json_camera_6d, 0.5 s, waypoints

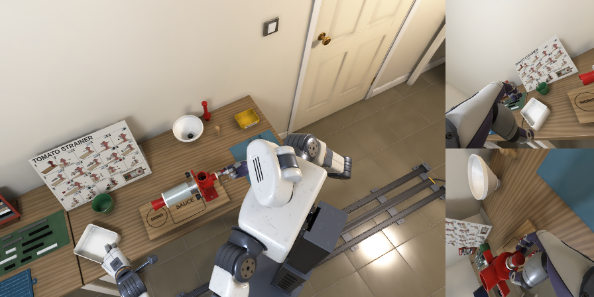R 1 118 1456, -91 36 -18, -17 6 98, 43, tips 15 18 124, 24 76 125, 6 76 125, -10 41 65, -22 39 59. L -385 405 1130, -20 25 95, 70 72 -4, 73, tips 15 -3 125, 24 -91 126, 6 -91 125, -10 -40 66, -22 -39 59. Base. Camera 2270, -7 -50 -86
{"right": {"position": [0.001, 0.118, 1.456], "rotation": [-0.369, -0.930, -0.007, -0.172, 0.061, 0.983], "gripper": 0.043, "thumb": [0.015, 0.018, 0.124], "index": [0.024, 0.076, 0.125], "middle": [0.006, 0.076, 0.125], "ring": [-0.010, 0.041, 0.065], "little": [-0.022, 0.039, 0.059]}, "left": {"position": [-0.385, 0.405, 1.130], "rotation": [0.689, -0.649, 0.322, 0.696, 0.717, -0.044], "gripper": 0.073, "thumb": [0.015, -0.003, 0.125], "index": [0.024, -0.091, 0.126], "middle": [0.006, -0.091, 0.125], "ring": [-0.010, -0.040, 0.066], "little": [-0.022, -0.039, 0.059]}, "base": [0.000, 0.000, 0.000]}

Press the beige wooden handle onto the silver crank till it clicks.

{"right": {"position": [-0.005, 0.040, 1.453], "rotation": [-0.558, -0.799, -0.226, -0.096, -0.208, 0.973], "gripper": 0.044, "thumb": [0.015, 0.017, 0.124], "index": [0.024, 0.076, 0.126], "middle": [0.006, 0.076, 0.125], "ring": [-0.010, 0.040, 0.065], "little": [-0.021, 0.039, 0.059]}, "left": {"position": [-0.384, 0.404, 1.130], "rotation": [0.689, -0.649, 0.322, 0.696, 0.717, -0.044], "gripper": 0.073, "thumb": [0.015, -0.003, 0.124], "index": [0.024, -0.091, 0.126], "middle": [0.006, -0.091, 0.126], "ring": [-0.010, -0.040, 0.065], "little": [-0.021, -0.040, 0.060]}, "base": [0.000, 0.000, 0.000]}
